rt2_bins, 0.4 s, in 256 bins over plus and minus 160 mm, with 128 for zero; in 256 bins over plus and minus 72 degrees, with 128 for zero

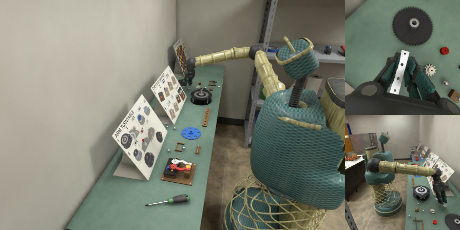R 762 -676 69, 23 -36 -90, -88 -47 -4, 21. Base. Camera 286 1078 885, 28 -80 -53, -95 -32 -2

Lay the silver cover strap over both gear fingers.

0 117 185 169 147 106 106 255 128 128 128
